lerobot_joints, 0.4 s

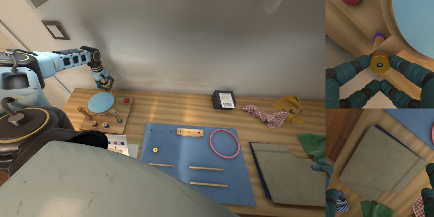R joints 86 94 -89 113 89 -87 -41, 378 -439 283, 0 0 -100, 50 87 0, 112, tips 19 -66 131, 19 66 131, -19 66 131, -19 -66 131. L joints 74 78 -100 65 94 -62 -33, 420 606 141, 2 7 -100, -93 36 0, 19, tips 19 18 131, 19 -18 131, -19 -5 130, -19 6 130. Torso joints 810. Base. Head 29 57. Camera 114 34 716, 47 26 -84, 48 -88 0
{"right_j1.pos": 86.0, "right_j2.pos": 94.2, "right_j3.pos": -88.8, "right_j4.pos": 113.0, "right_j5.pos": 89.2, "right_j6.pos": -86.9, "right_j7.pos": -41.4, "right_grip.pos": 100, "right_thumb_x.pos": 18.6, "right_thumb_y.pos": -65.9, "right_thumb_z.pos": 131.1, "right_index_x.pos": 18.6, "right_index_y.pos": 65.7, "right_index_z.pos": 131.2, "right_middle_x.pos": -18.6, "right_middle_y.pos": 65.7, "right_middle_z.pos": 131.2, "right_ring_x.pos": -18.6, "right_ring_y.pos": -65.7, "right_ring_z.pos": 131.2, "left_j1.pos": 73.6, "left_j2.pos": 77.6, "left_j3.pos": -100.4, "left_j4.pos": 65.3, "left_j5.pos": 94.4, "left_j6.pos": -62.2, "left_j7.pos": -33.1, "left_grip.pos": 17, "left_thumb_x.pos": 18.6, "left_thumb_y.pos": 17.7, "left_thumb_z.pos": 130.6, "left_index_x.pos": 18.6, "left_index_y.pos": -17.9, "left_index_z.pos": 130.9, "left_middle_x.pos": -18.6, "left_middle_y.pos": -5.5, "left_middle_z.pos": 129.9, "left_ring_x.pos": -18.6, "left_ring_y.pos": 5.7, "left_ring_z.pos": 130.0, "t1.pos": 810.1, "forward.pos": 0.0, "left.pos": 0.0, "turn_left.pos": 0.0, "pan.pos": 28.6, "tilt.pos": 57.3}

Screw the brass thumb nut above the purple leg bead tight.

{"right_j1.pos": 86.0, "right_j2.pos": 94.2, "right_j3.pos": -88.8, "right_j4.pos": 112.9, "right_j5.pos": 89.2, "right_j6.pos": -86.9, "right_j7.pos": -41.4, "right_grip.pos": 100, "right_thumb_x.pos": 18.6, "right_thumb_y.pos": -65.8, "right_thumb_z.pos": 131.2, "right_index_x.pos": 18.6, "right_index_y.pos": 65.7, "right_index_z.pos": 131.2, "right_middle_x.pos": -18.6, "right_middle_y.pos": 65.7, "right_middle_z.pos": 131.2, "right_ring_x.pos": -18.6, "right_ring_y.pos": -65.7, "right_ring_z.pos": 131.2, "left_j1.pos": 71.2, "left_j2.pos": 77.2, "left_j3.pos": -97.3, "left_j4.pos": 65.0, "left_j5.pos": 95.9, "left_j6.pos": -61.3, "left_j7.pos": -73.6, "left_grip.pos": 4, "left_thumb_x.pos": 18.5, "left_thumb_y.pos": 7.8, "left_thumb_z.pos": 127.3, "left_index_x.pos": 18.6, "left_index_y.pos": -2.5, "left_index_z.pos": 124.7, "left_middle_x.pos": -18.6, "left_middle_y.pos": 6.3, "left_middle_z.pos": 123.6, "left_ring_x.pos": -18.6, "left_ring_y.pos": -6.1, "left_ring_z.pos": 123.7, "t1.pos": 810.1, "forward.pos": 0.0, "left.pos": 0.0, "turn_left.pos": 0.0, "pan.pos": 28.6, "tilt.pos": 57.2}
